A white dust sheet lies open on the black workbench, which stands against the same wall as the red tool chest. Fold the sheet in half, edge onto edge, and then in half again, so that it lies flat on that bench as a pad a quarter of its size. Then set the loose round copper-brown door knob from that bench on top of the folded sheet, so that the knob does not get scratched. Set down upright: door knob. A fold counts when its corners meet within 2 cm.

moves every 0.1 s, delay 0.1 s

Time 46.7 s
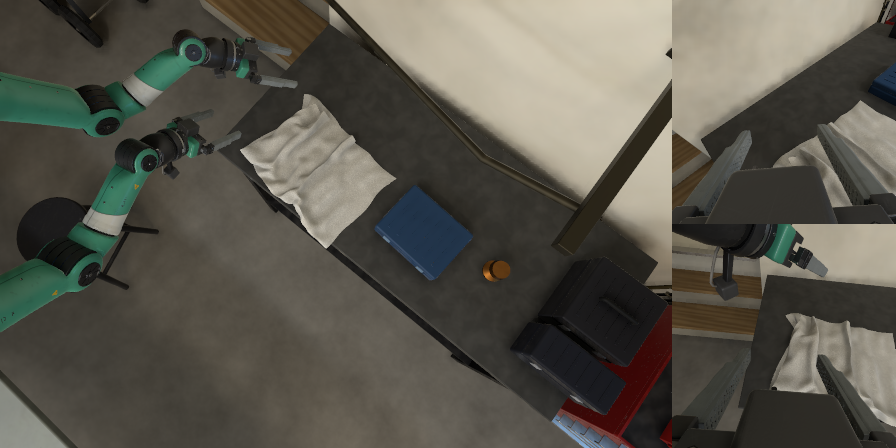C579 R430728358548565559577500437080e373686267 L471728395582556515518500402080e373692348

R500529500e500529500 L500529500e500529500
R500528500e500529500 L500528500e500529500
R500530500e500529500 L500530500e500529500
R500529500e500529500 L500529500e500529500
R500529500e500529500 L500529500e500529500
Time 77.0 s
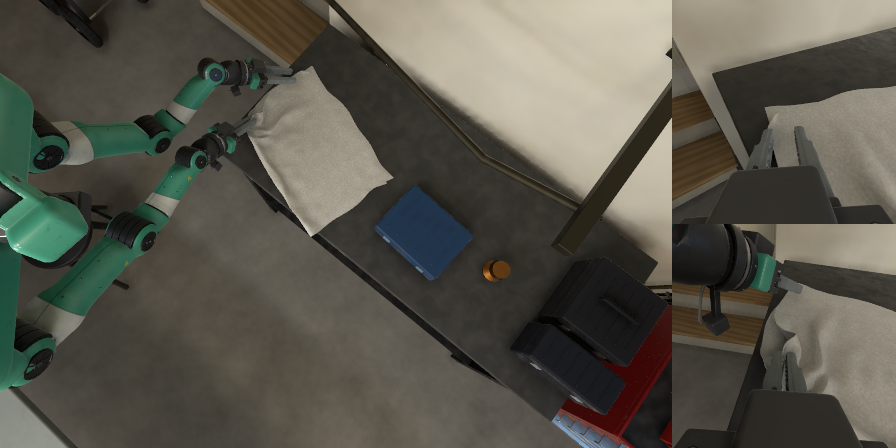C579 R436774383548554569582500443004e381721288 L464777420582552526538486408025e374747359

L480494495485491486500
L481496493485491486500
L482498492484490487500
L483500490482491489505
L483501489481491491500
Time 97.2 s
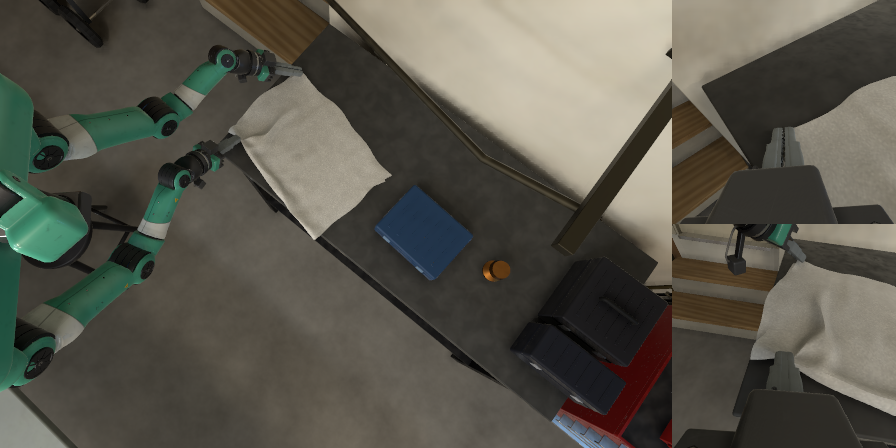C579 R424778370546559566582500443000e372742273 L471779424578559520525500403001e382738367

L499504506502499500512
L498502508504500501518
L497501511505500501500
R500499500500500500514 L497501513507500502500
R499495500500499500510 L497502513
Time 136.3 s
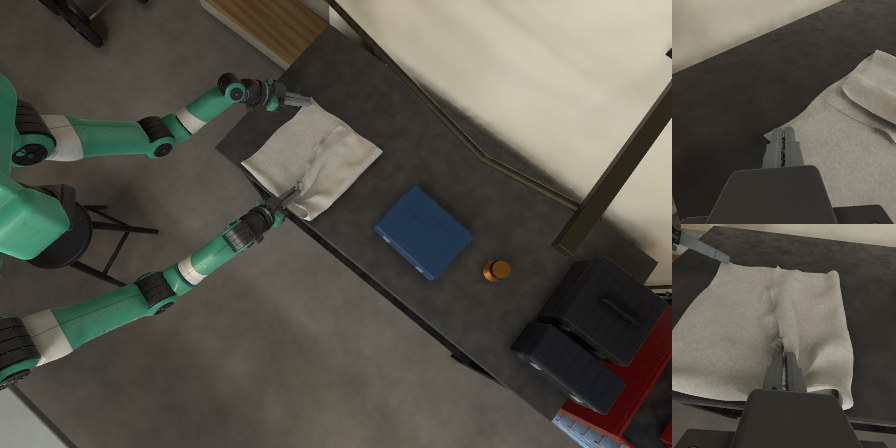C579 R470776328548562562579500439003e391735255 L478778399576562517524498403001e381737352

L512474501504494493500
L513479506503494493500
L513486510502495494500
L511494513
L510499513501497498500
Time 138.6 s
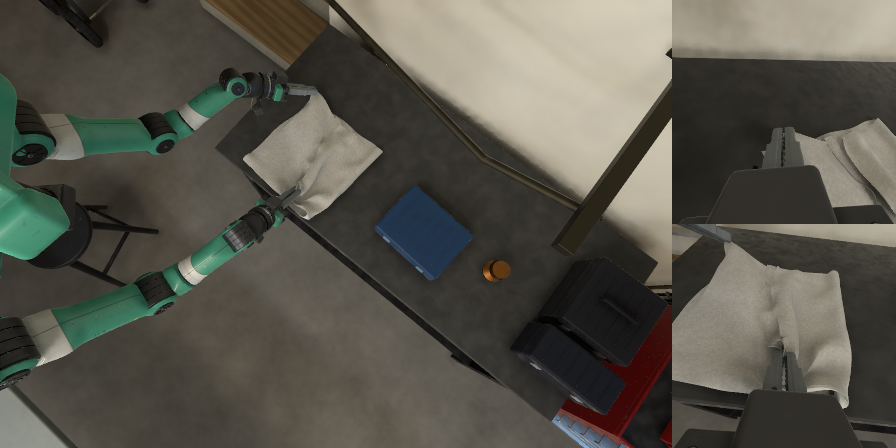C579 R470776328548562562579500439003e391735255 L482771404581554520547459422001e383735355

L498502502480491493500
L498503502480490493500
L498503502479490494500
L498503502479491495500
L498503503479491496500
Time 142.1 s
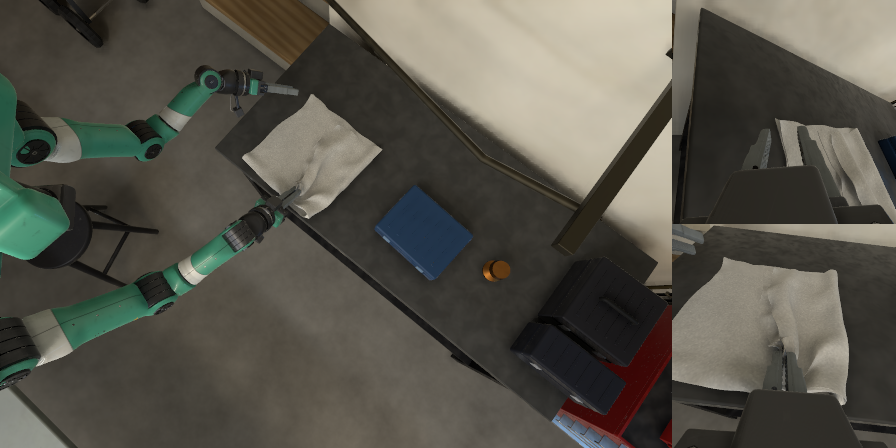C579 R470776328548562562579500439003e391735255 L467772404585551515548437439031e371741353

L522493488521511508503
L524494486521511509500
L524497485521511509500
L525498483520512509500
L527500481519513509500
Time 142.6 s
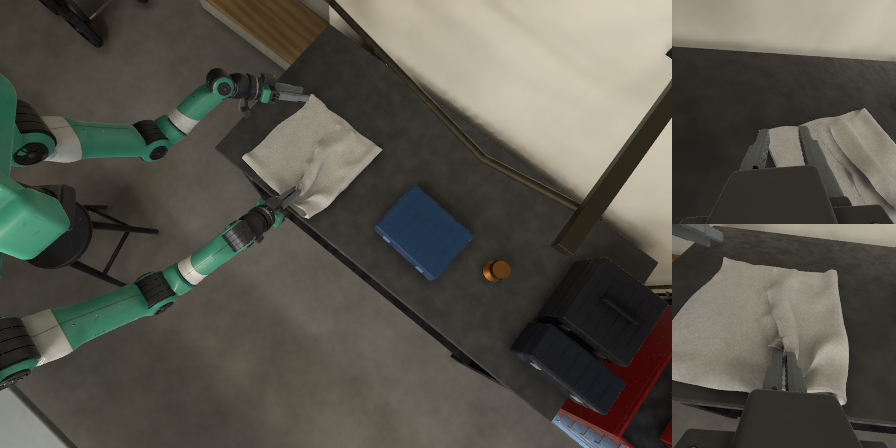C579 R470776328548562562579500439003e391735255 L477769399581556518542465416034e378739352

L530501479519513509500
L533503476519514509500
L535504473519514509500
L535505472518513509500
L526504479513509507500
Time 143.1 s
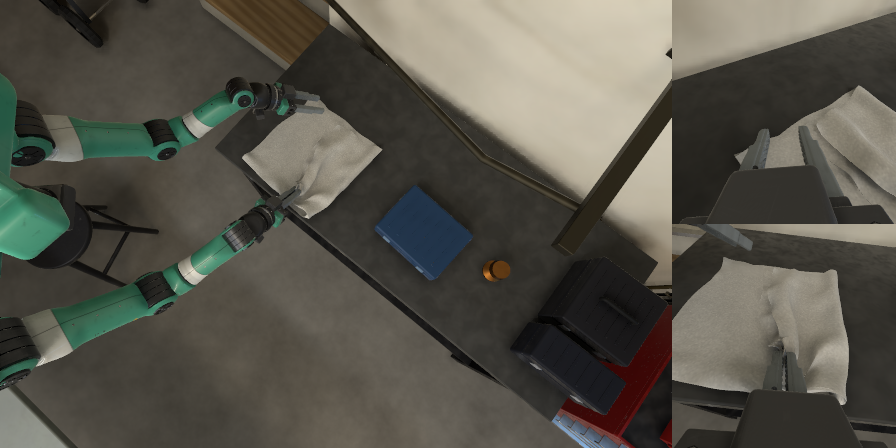C579 R470776328548562562579500439003e391735255 L488770391578560518530490405034e386735351

L516502487
hold
hold
L501499500500501500500
L500499500
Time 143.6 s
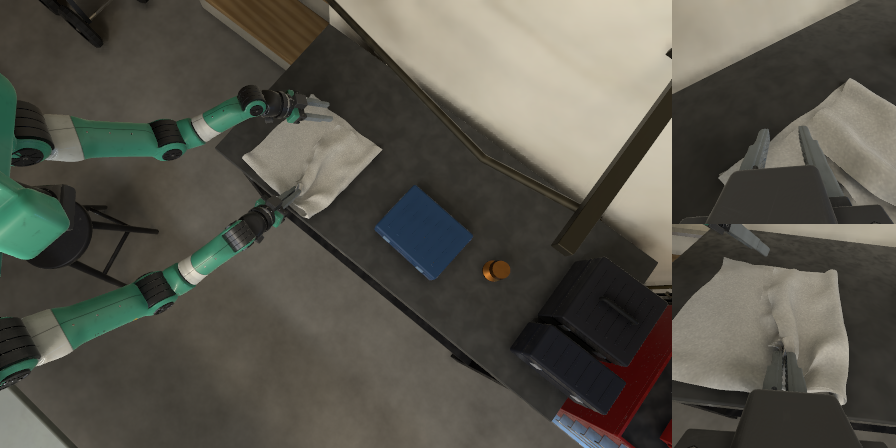C579 R470776328548562562579500439003e391735255 L493771387576562519524500403034e391732349

hold
hold
L508506493496500499503
L516511485492500499505
L524515478488500498500
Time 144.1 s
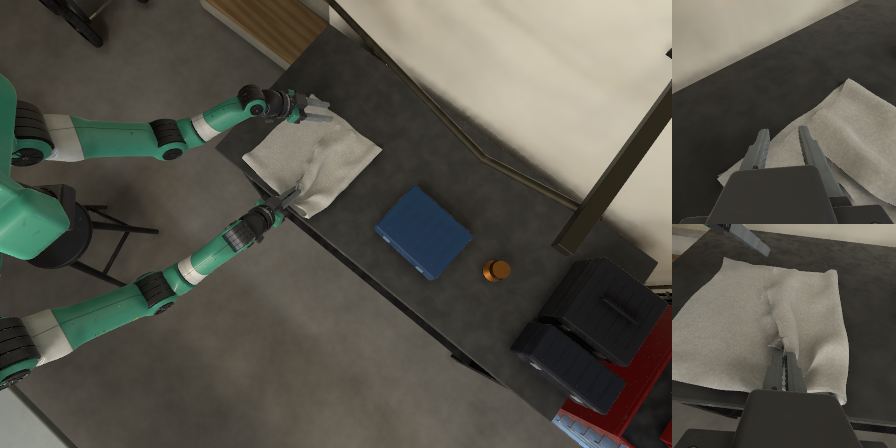C579 R470776328548562562579500439003e391735255 L495772385576562516523497403039e393731349

L524517476487500499500
L518518481490499499500
L510518487
L505515491
L502510492
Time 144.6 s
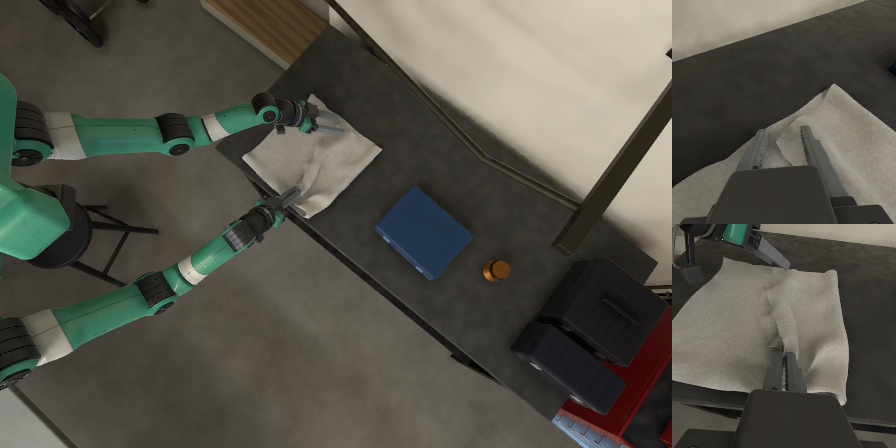C579 R470776328548562562579500439003e391735255 L501778379577563510524485404039e399726350

L502505494
L502501494
L501499495
L501497496
L501496496
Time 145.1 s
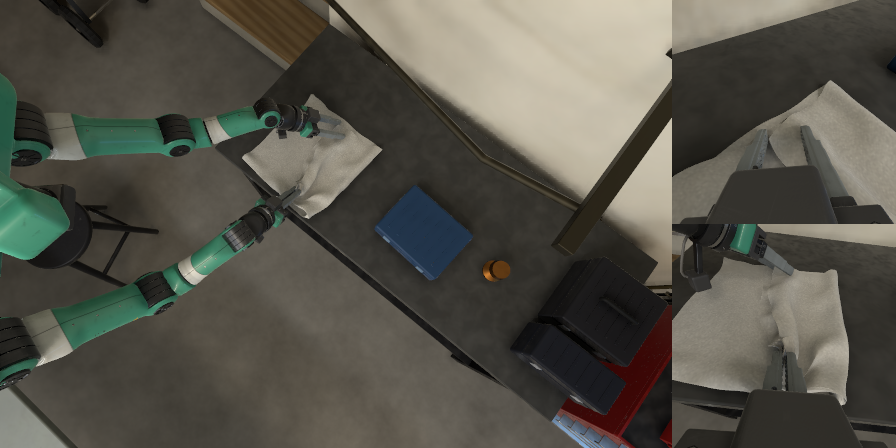C579 R470776328548562562579500439003e391735255 L502780376577563510524485404039e400725349

L501494496
L501493495
L501492494
L502494492
L502495493500500500487
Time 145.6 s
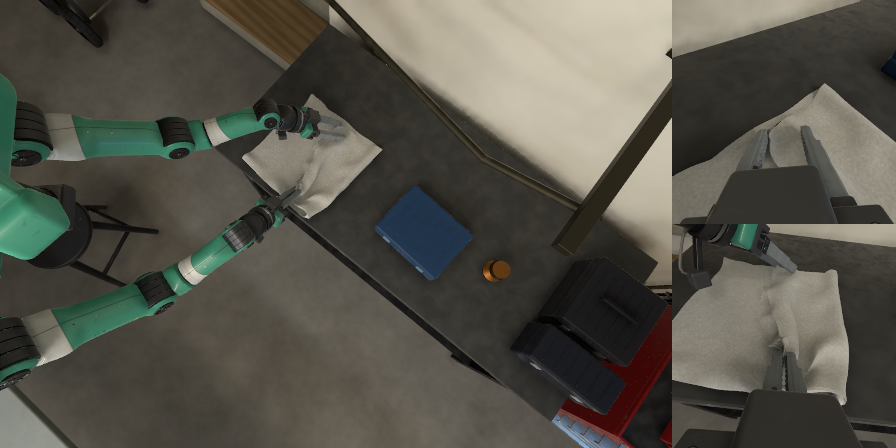C579 R470776328548562562579500439003e391735255 L503777374577563509524485404039e399726348

L501499497503500501500
L499501502505501501475
L498503506508501502500
L498502509509500502492
L498502509509500502500
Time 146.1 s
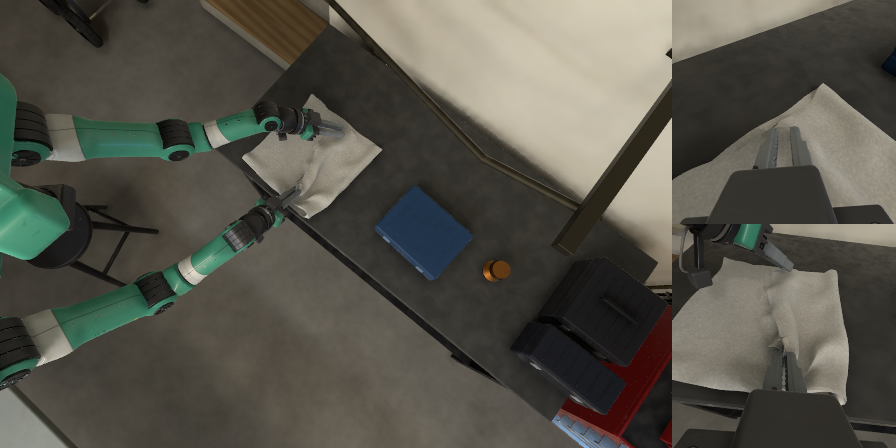C579 R470776328548562562579500439003e391735255 L503777374576563512524490403007e399727347

L498501509509500502495
L498501507
hold
hold
L499499502
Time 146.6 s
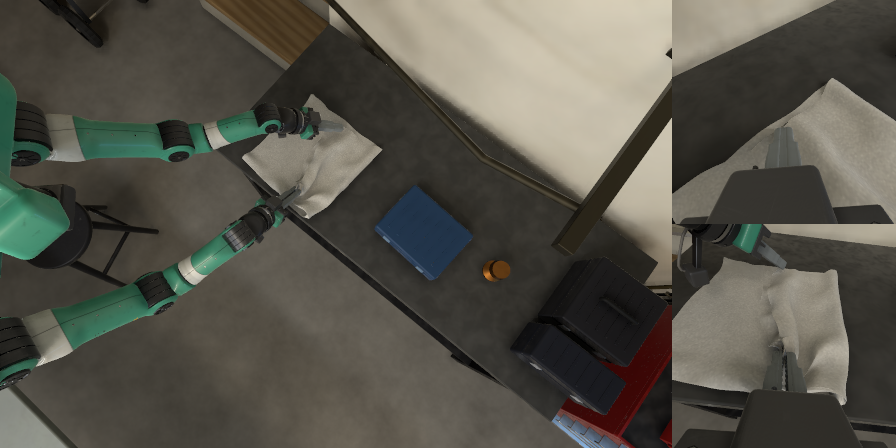C579 R470776328548562562579500439003e391735255 L502778377575564518524500403000e399727346

L497498506
L494497510
L491497516
L489499520
L488502522
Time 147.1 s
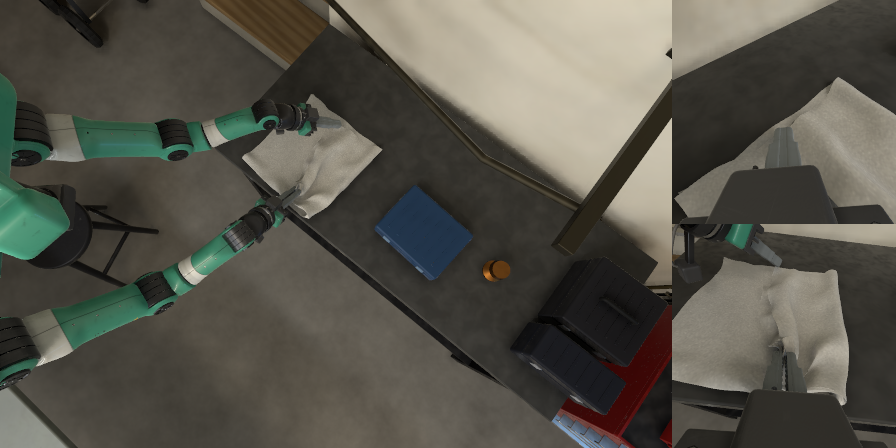C579 R470776328548562562579500439003e391735255 L500777381575564518524500403000e397728348

L489504520
L492504514
L495503508
hold
hold
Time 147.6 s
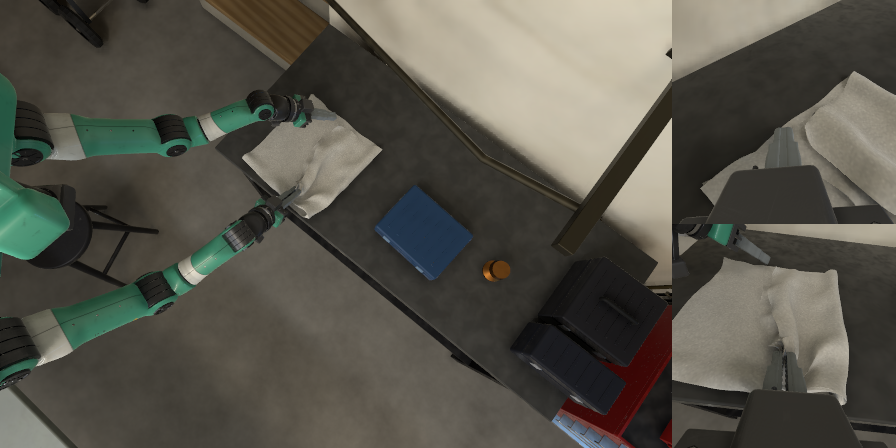C579 R470776328548562562579500439003e391735255 L497778386575564518524500403000e396728350

hold
hold
L504494495500500500514
L508490490501500500526
L513488484
L515492480500500500513
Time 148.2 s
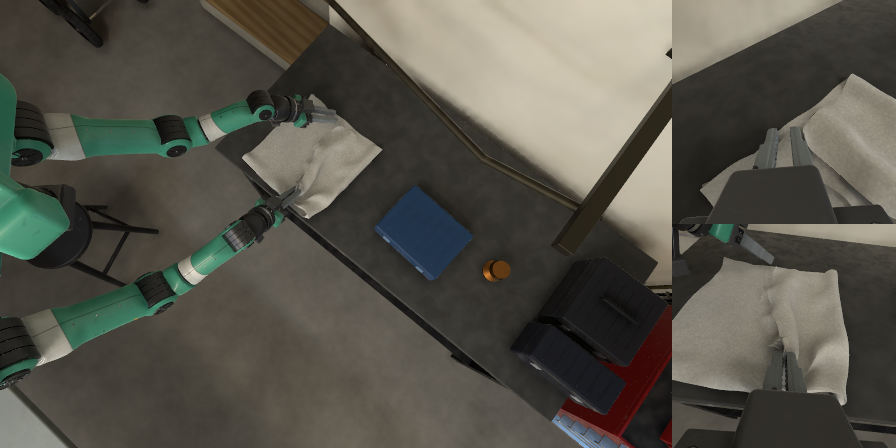C579 R470776328548562562579500439003e391735255 L498776384575564518524500403026e396728349

L513499481
L509505485
L505511490
L502513494
L501512497
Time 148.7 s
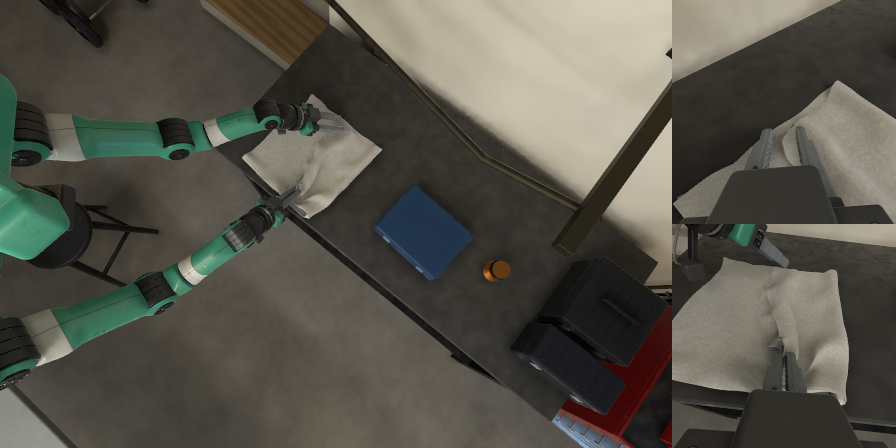C579 R470776328548562562579500439003e391735255 L502777379575564518524500403027e399726347

L500509498500500500492
hold
L500503499
hold
hold
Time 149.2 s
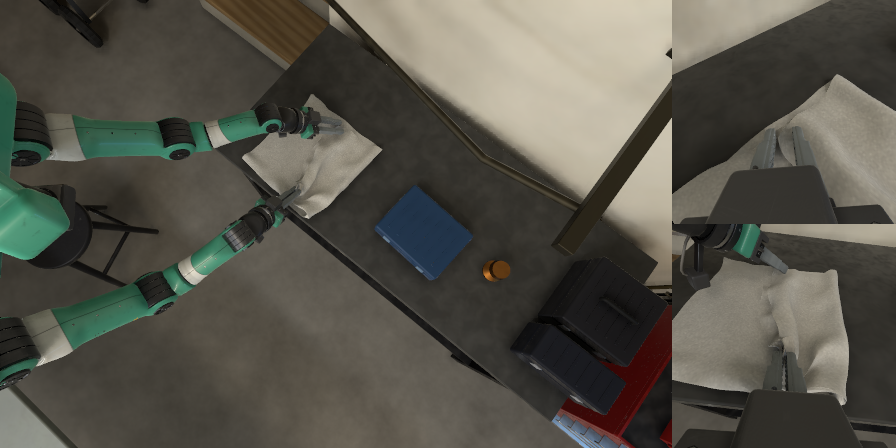C579 R470776328548562562579500439003e391735255 L502780378575564518524500403019e400725347

hold
L501500500500500500480
hold
hold
hold
hold
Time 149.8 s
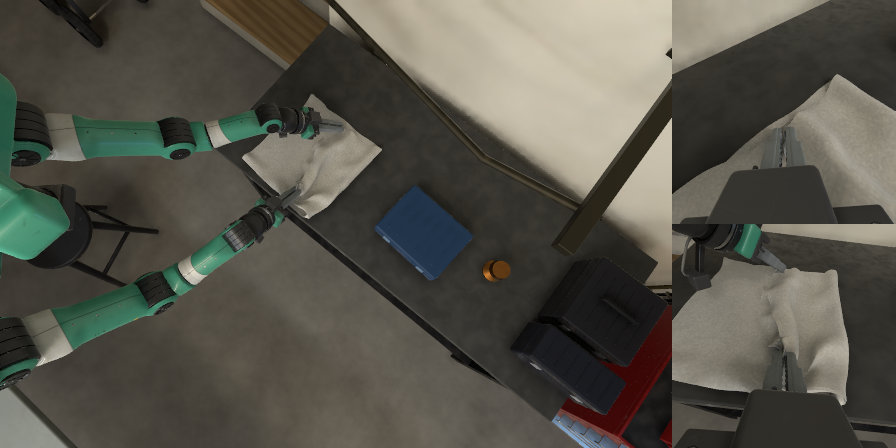C579 R470776328548562562579500439003e391735255 L502780378575564518524500403001e400725347

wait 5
L497496504
L494492508
L491491515
L489493519
L489498520
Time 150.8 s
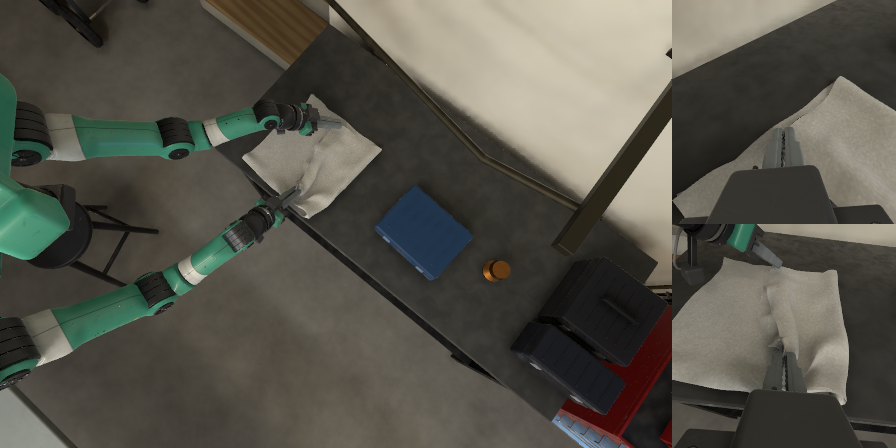C579 R470776328548562562579500439003e391735255 L500778382575564518524500403001e398727348

L490501518
L493502513
hold
hold
L499500501
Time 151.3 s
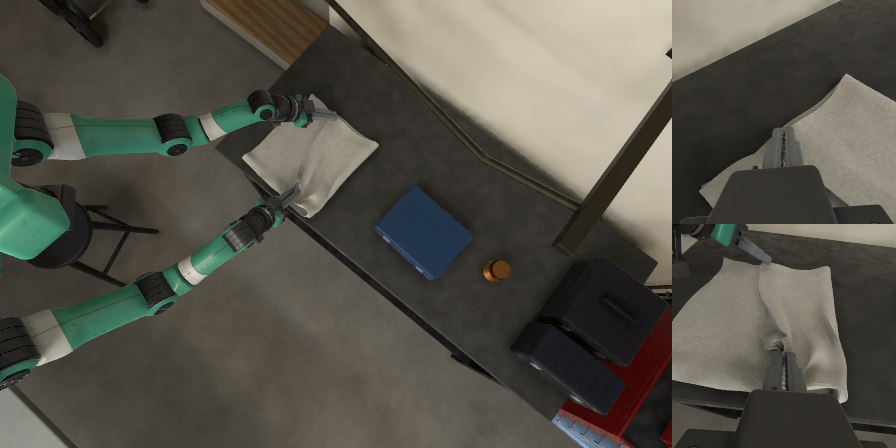C579 R470776328548562562579500439003e391735255 L497778386575564518524500403001e396727350

hold
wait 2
R499501504 L498502504
R498501508 L497504507
R497502511 L496506509
R497501511 L496507508
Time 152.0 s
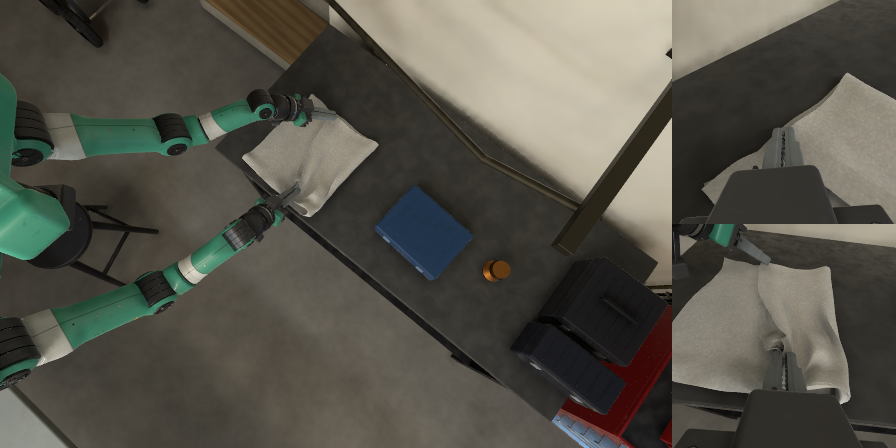C579 R469776330548562562579500439003e391734256 L496779388575564518524500403001e396727351

R498501507
L498504503500499500514
L499502502498499500500
R500500501 L499500502496500499530
L500499502493500499500
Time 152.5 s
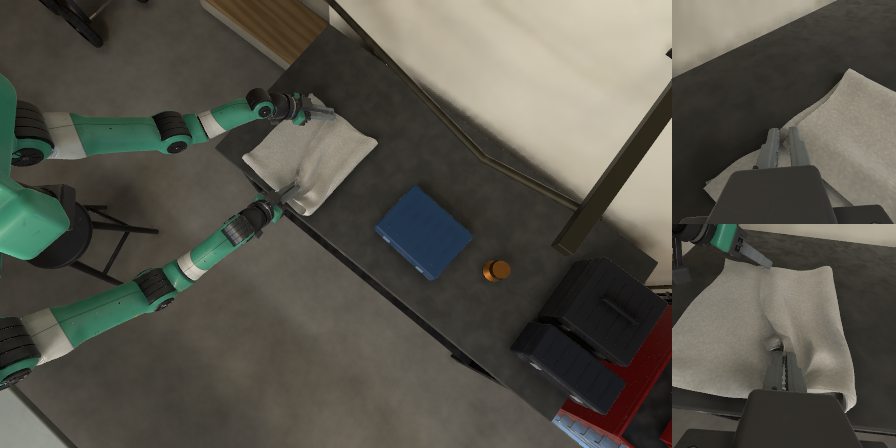C579 R469776332548562562579500439003e391734257 L496780389575564518524498403025e396727352

L500498502492500498518
L500497501492500498500
L500497500494500498500
L499498500496500499500
hold
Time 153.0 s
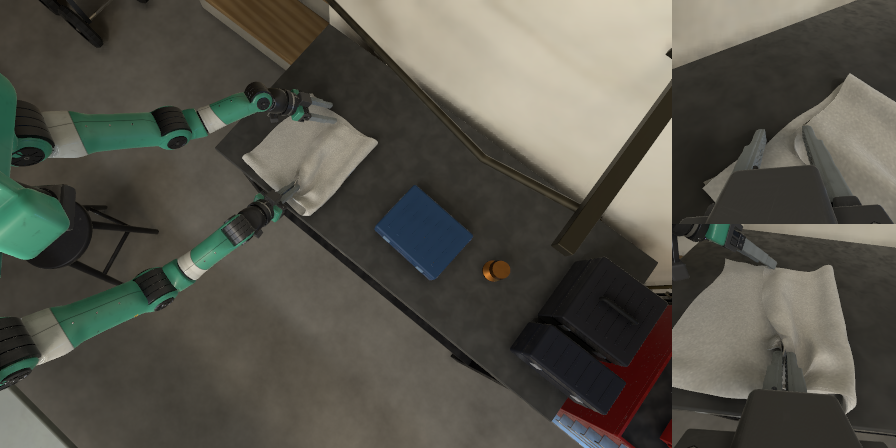C579 R469776332548562562579500439003e391734257 L496780390576563512524490403043e396726354

hold
hold
L502501497
L504503493499501500500
L505504490
L504505490
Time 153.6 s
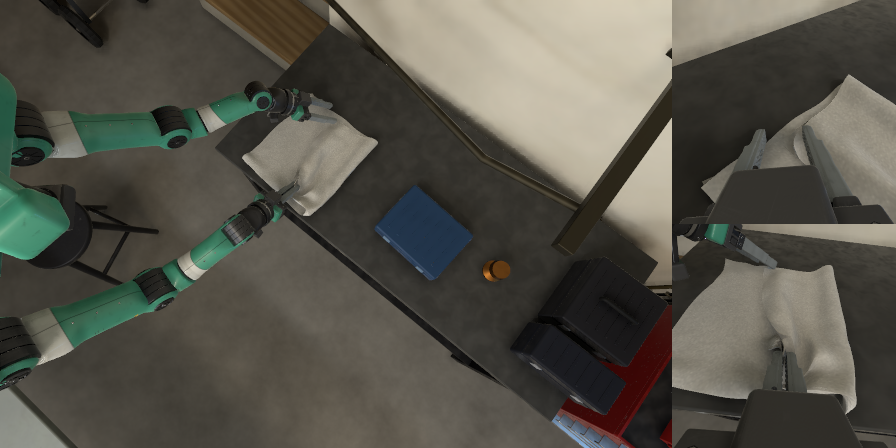C579 R469776332548562562579500439003e391734257 L496780389576563511524488404043e397725354

L503503491
L502503492
L502502493
L502501493
L501499494502500500500
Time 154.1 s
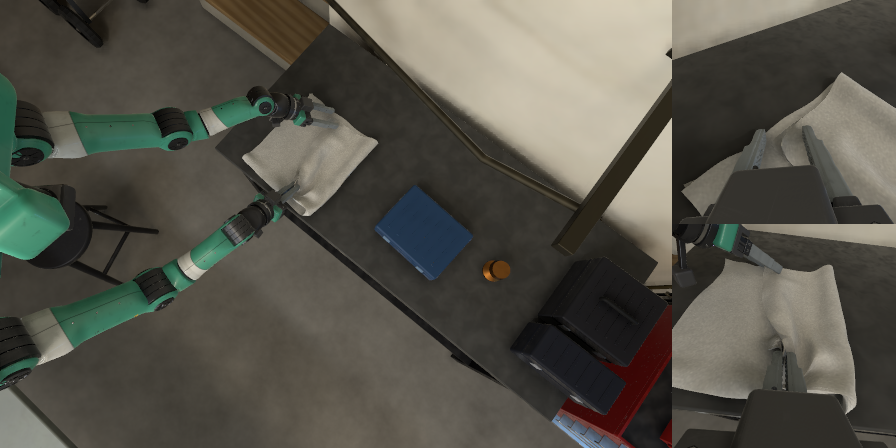C579 R469776332548562562579500439003e391734257 L497781386577563510523488404043e397726353

L501497495503500500500
L501496496505500501500
L501496496506500501492
L501496496506500501500
L501497496506500501490
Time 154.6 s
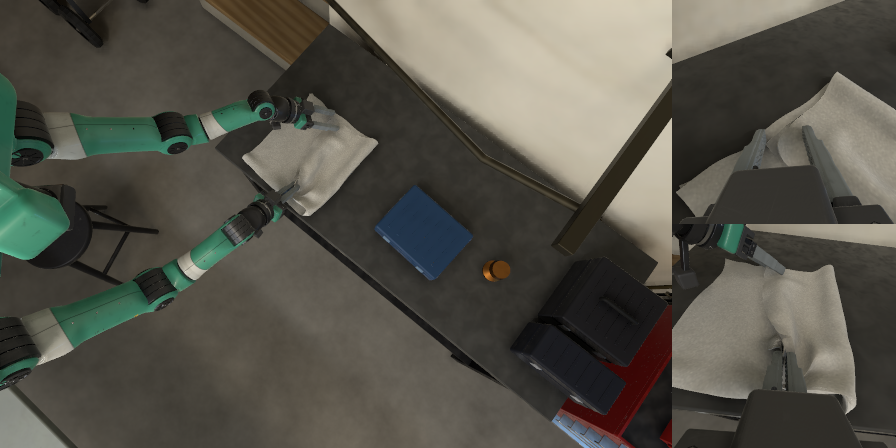C579 R469776332548562562579500439003e391734257 L498780384576564513523493403040e396727350

L501497496504500501495
L501498496503500501500
hold
hold
hold
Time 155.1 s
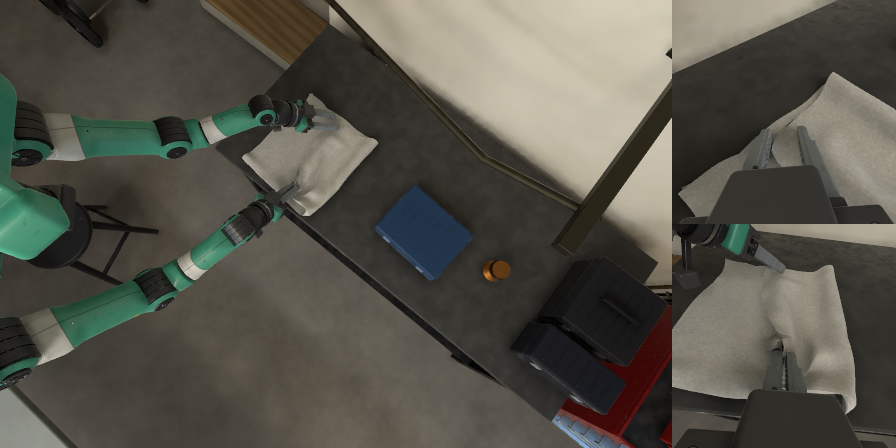C579 R469776332548562562579500439003e391734257 L498779382575564517523498403030e396728349

hold
L501501505497500500509
L502501510494500499500
L501502514492500498500
L500502514491500498500
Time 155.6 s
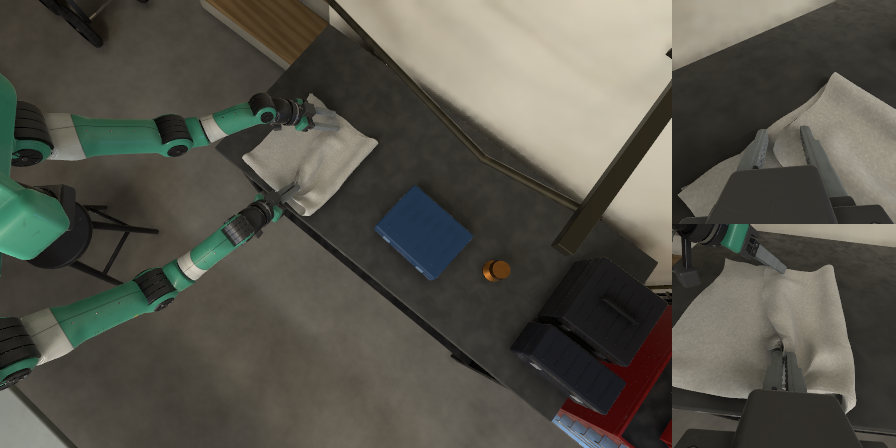C579 R469776332548562562579500439003e391734257 L498779384576564514523493403039e398726351

L498504511493499498500
L499505506
hold
L500504500499500500500
hold
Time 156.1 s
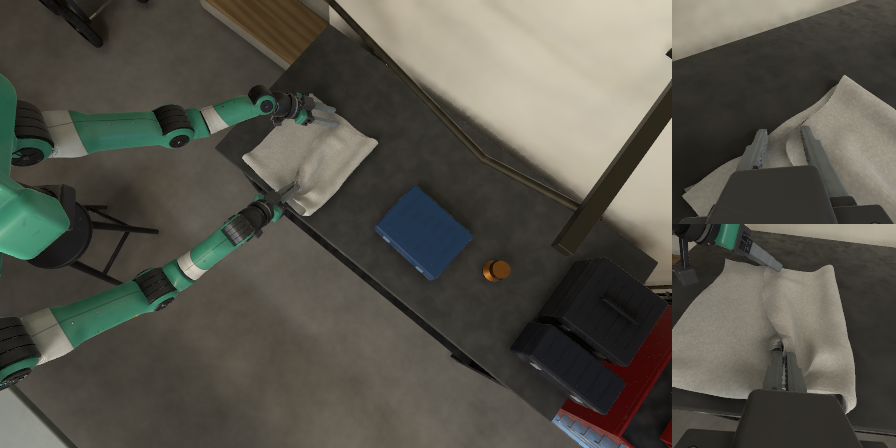C579 R469776332548562562579500439003e391734257 L498781387577563511524487404039e399723354

hold
hold
L500500499
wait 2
L501501498499500499500
L501502498498500499500
L501502497
L501501496
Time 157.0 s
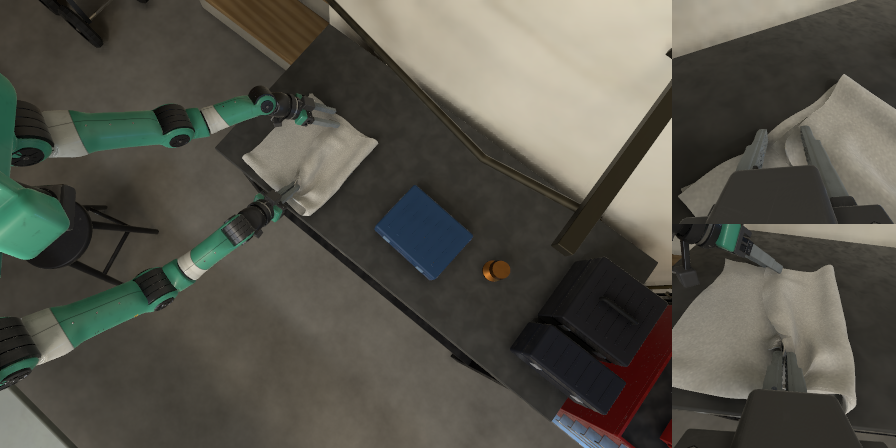C579 R469776332548562562579500439003e391734257 L498782386577563509524485404039e399723355

L501501495
L501501494
L500500495501500500500
L500499495502500500500
L500497495503500501500
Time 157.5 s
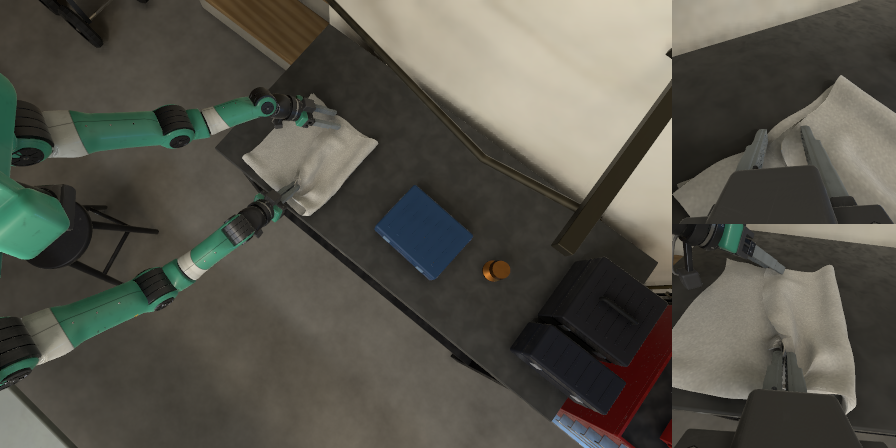C579 R469776332548562562579500439003e391734257 L499782385577563510524486404039e398724353

L501496495504500501495
L502495495505500501500
L501496496506500501490
L501497496507500502495
L501498497506500502503
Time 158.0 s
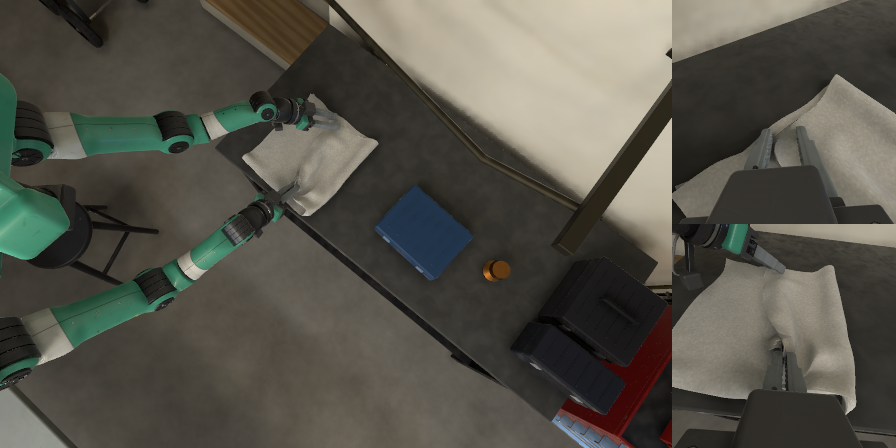C579 R469776332548562562579500439003e391734257 L499780383576563513524492403027e398726350

L501499497504500501500
hold
L500500499501500500500
hold
hold
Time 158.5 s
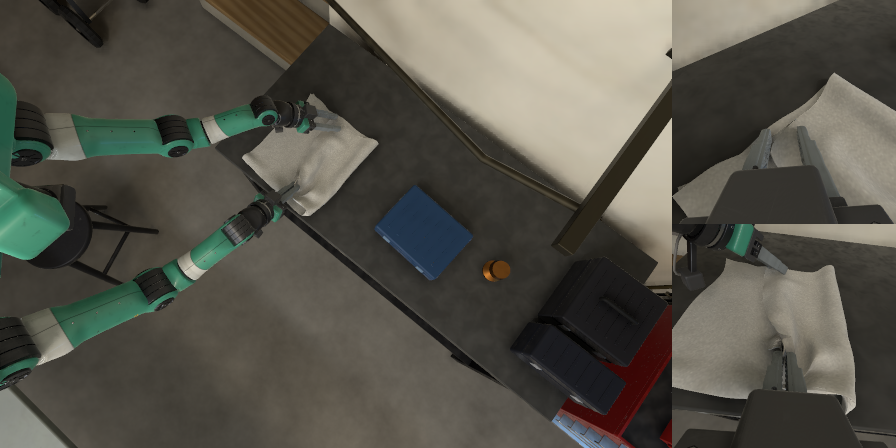C579 R469776332548562562579500439003e391734257 L499780382576563516524496403030e398727349

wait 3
L499499504499500500513
L498499507497500500500
L497501511495500499500
L497503511494500499500
L497505508
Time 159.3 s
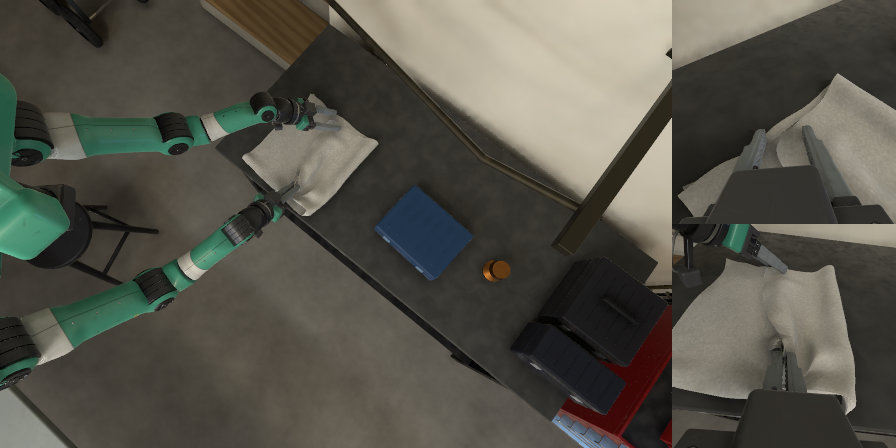C579 R469776332548562562579500439003e391734257 L499780384576564514524494403043e398726351

L498505505
L500505501
L500504499
hold
hold
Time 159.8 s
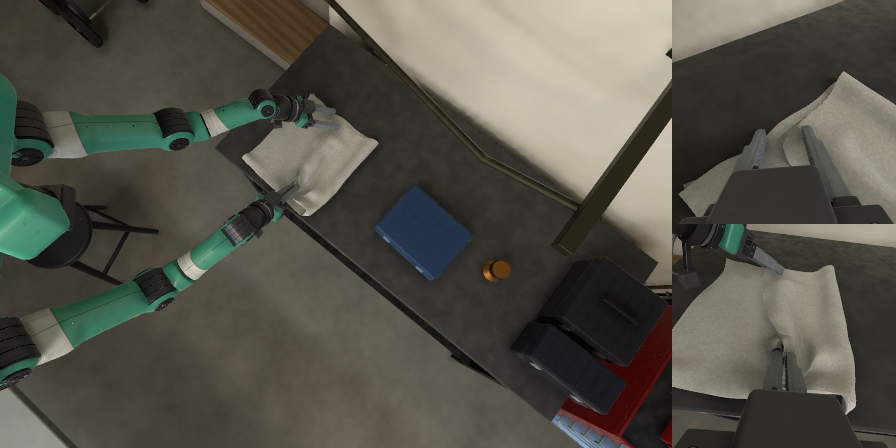C579 R469776332548562562579500439003e391734257 L498782386576564512524490403043e398725353

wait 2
L499500499498500499500
L498500498497500499500
L498500498
L499500497
hold
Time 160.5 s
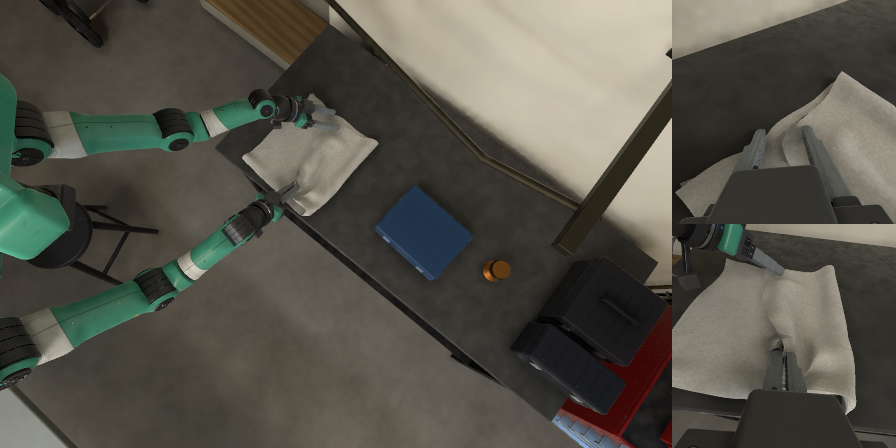C579 R469776332548562562579500439003e391734257 L498782385577563511524488404043e398725353

L500500497
L500500497
L500499497
L501498497
L501498497501500500500
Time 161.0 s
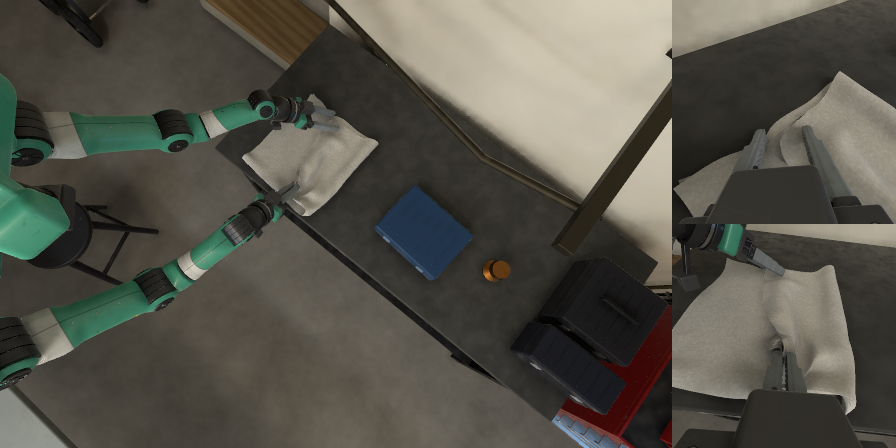C579 R469776332548562562579500439003e391734257 L498782384577563511524488404043e397726352

L501497497
L501497497
L500498497501500500500
hold
L500500499
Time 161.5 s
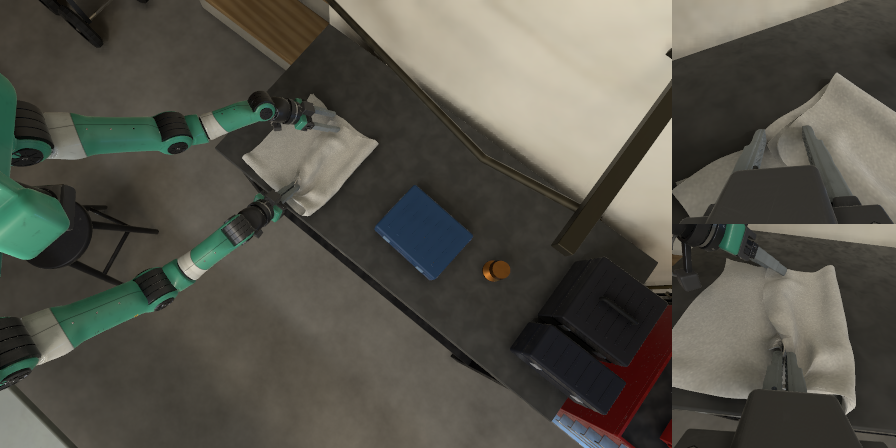C579 R469776332548562562579500439003e391734257 L498781383577563512524489403043e397727351

hold
hold
hold
L500499500504500501500
L501499499507500502496
L501498499511500504500
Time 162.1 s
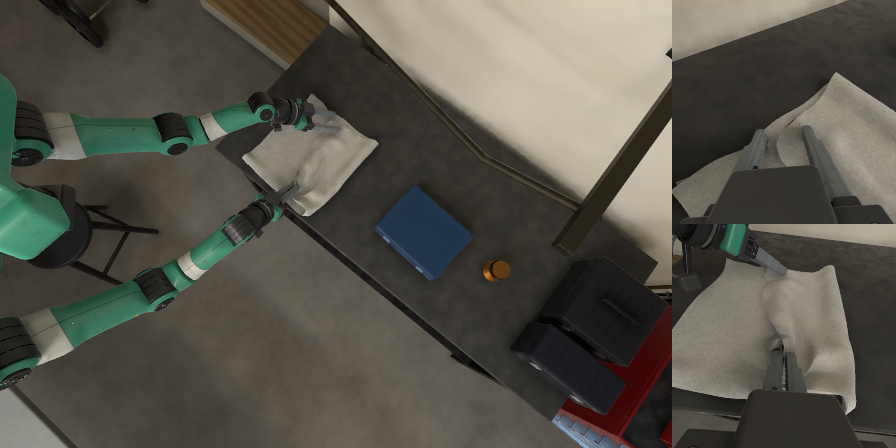C579 R469776332548562562579500439003e391734257 L498780383577563513524491403043e397727351

L501498498514500504493
L501497498516500504500
L501498497517500504497
L501498497517500504500
L501499497515500504500
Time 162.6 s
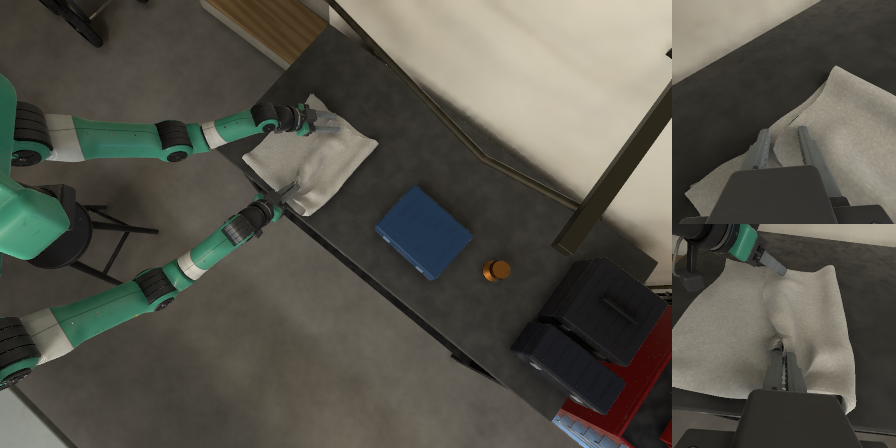C579 R469776332548562562579500439003e391734257 L498780382573564525523510403033e397728347

L501499497512500503500
L501499497509500502500
hold
L500499499503500500503
L500500499501500500503
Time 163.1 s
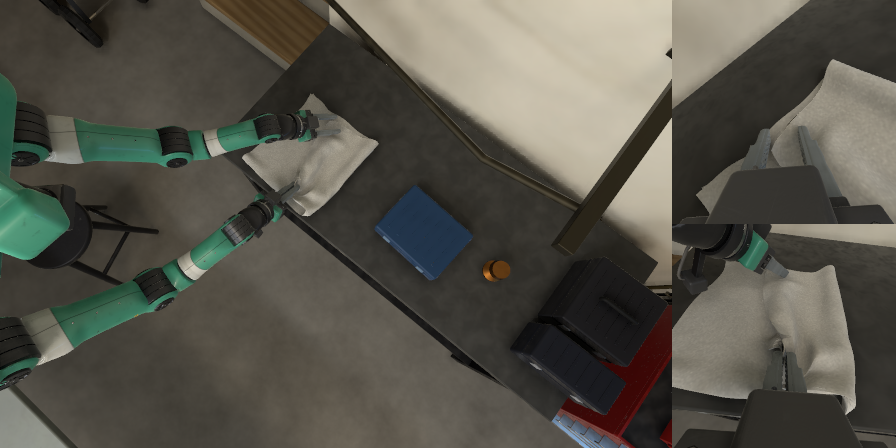C579 R469776332548562562579500439003e391734257 L499779381571562533523525406033e398729343

L500500500500500500503
L500500500500500500503
L500499500500500500494
hold
hold
hold
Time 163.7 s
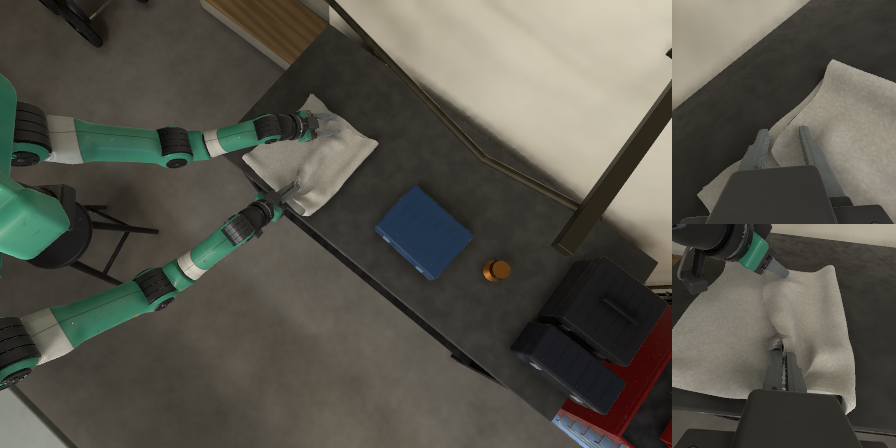C579 R469776332548562562579500439003e391734257 L499779381571562534523525406034e397729343

hold
hold
L499500502493500498514
L498500504485499496500
L497500509479499495500
L497501512476500494500
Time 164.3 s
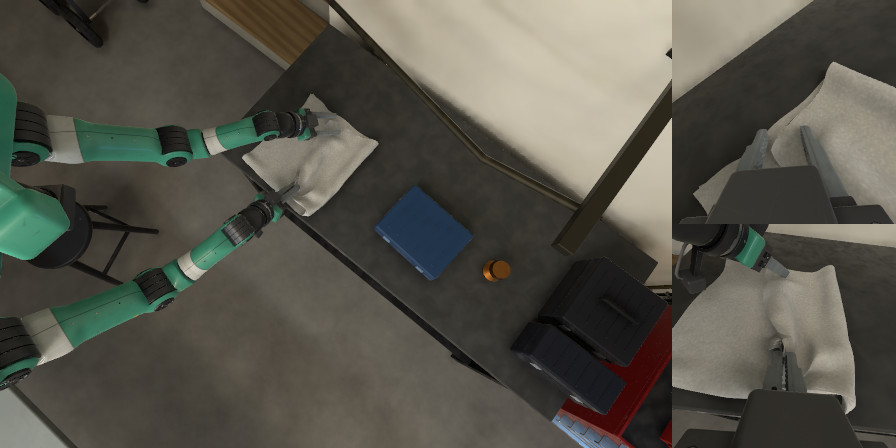C579 R469776332548562562579500439003e391734257 L498779382573563527524514404044e397729345

L497503513477500494500
L498504511480500495500
L498506507486500497500
L499506503
L500505499
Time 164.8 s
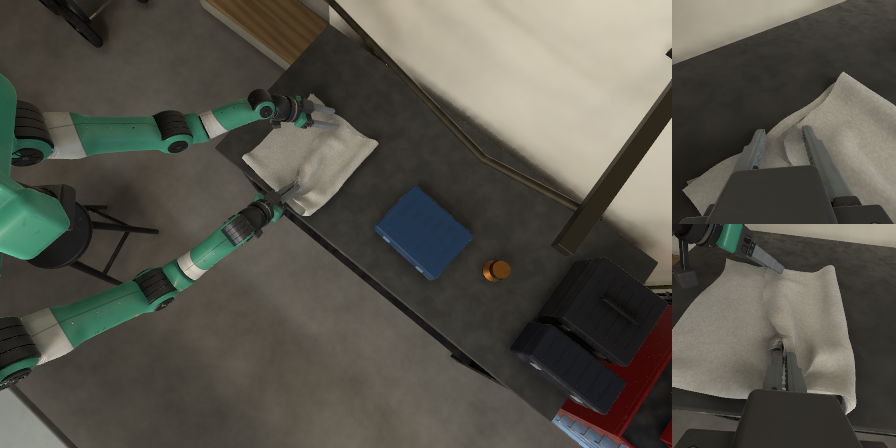C579 R469776332548562562579500439003e391734257 L497781386576564512524489404044e397726353

L500504497
L501502496
L501501496
L501501496
L500500496
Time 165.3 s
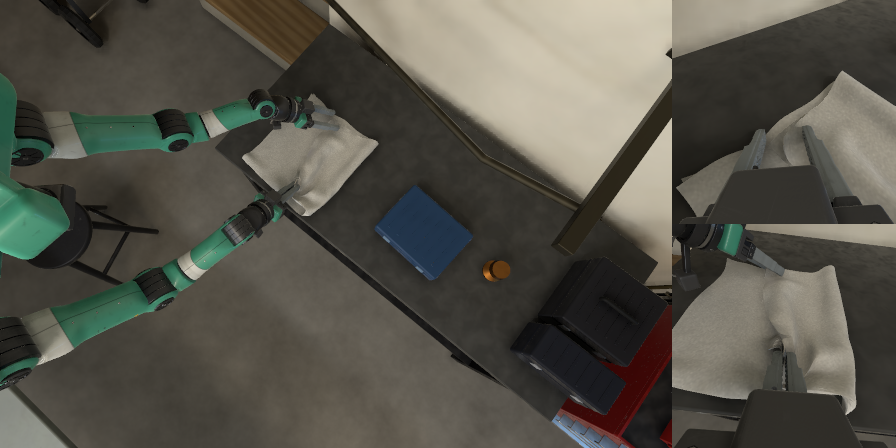C579 R469776332548562562579500439003e391734257 L498782385576563511524488404044e397726352

L500499496499500500500
L500498497498500499500
L501496497497500499500
L501495498495500498500
L501494498493500498500
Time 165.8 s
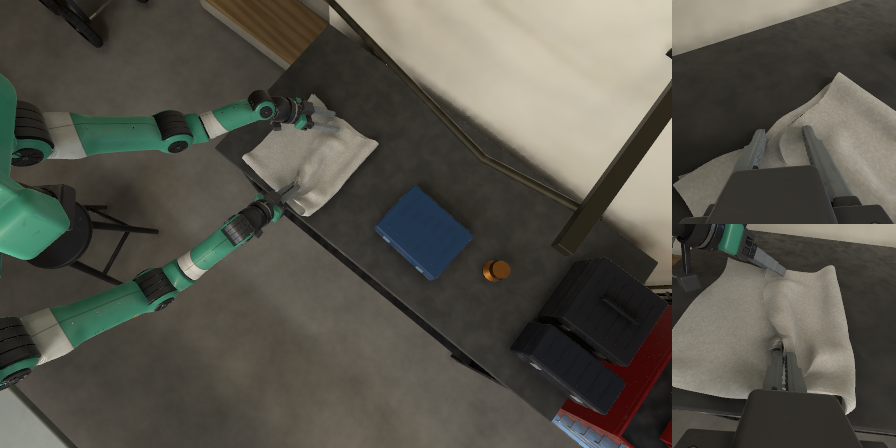C579 R469776332548562562579500439003e391734257 L498781383577563510524486404044e397726352

L501494498492500498500
L501493497491500498500
L501494497491500498500
L501494496492500498500
L501495495493500498500
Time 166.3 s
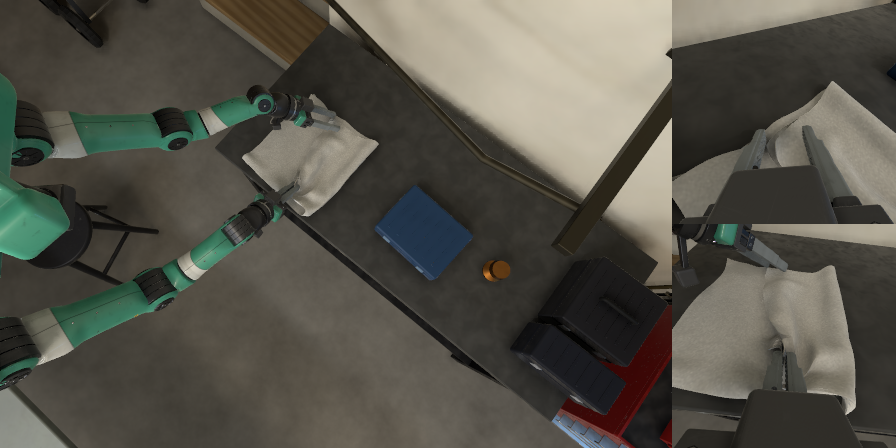C579 R469776332548562562579500439003e391734257 L498779382578562504524475406044e397726353

L501497494
L501499494
hold
hold
hold
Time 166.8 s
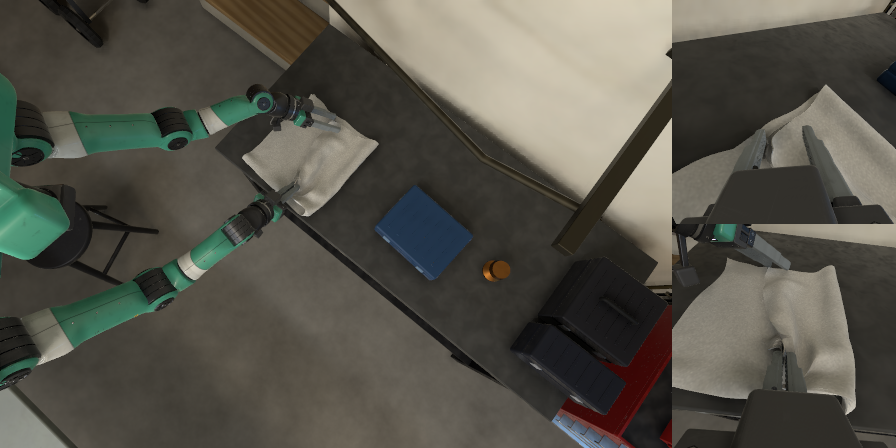C579 R469776332548562562579500439003e391734257 L499778381579561500523470407044e397726354

hold
L500500499502501501496
L500501499504501501491
L500502499507501502500
L500502500509500502496
L500502501511500502500
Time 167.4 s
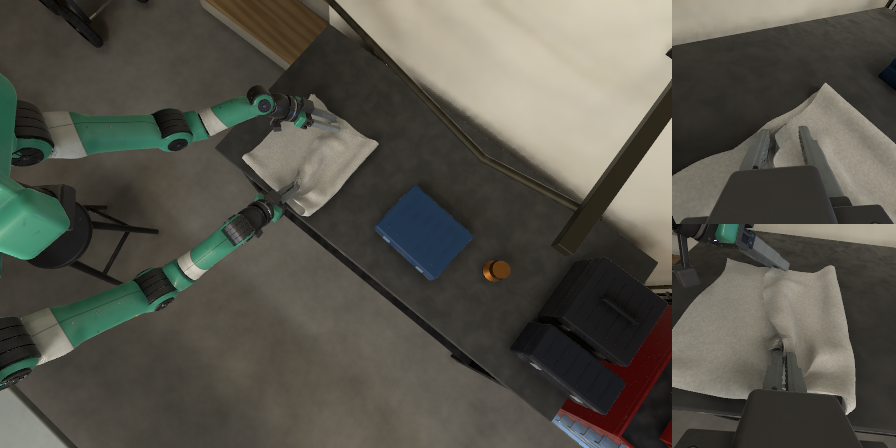C579 R469776332548562562579500439003e391734257 L499778380578562503523476406031e397726352

L500502502511500502495
L500502502510500502500
L500502502510500502496
L499502502509500502500
L499501502508500502495
